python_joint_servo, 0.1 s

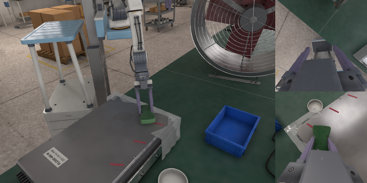R joints 79 61 105 15 -20 -7, 358 -722 160, 1 -55 -83, -100 -2 0, 43. L joints -30 14 102 0 64 30, 618 -13 480, 0 0 -100, 0 -100 0, 80. Torso joints 860. Camera 280 -1415 698, 6 85 -53, 99 -10 -5
right.servo_j([1.387, 1.067, 1.829, 0.267, -0.344, -0.117])
right.gripper.move(0.043)
left.servo_j([-0.531, 0.245, 1.782, 0.000, 1.114, 0.531])
left.gripper.move(0.080)
torso.move(0.860)

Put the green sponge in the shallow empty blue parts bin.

right.servo_j([1.322, 1.033, 1.772, 0.207, -0.263, -0.112])
right.gripper.move(0.041)
left.servo_j([-0.532, 0.246, 1.782, 0.000, 1.114, 0.531])
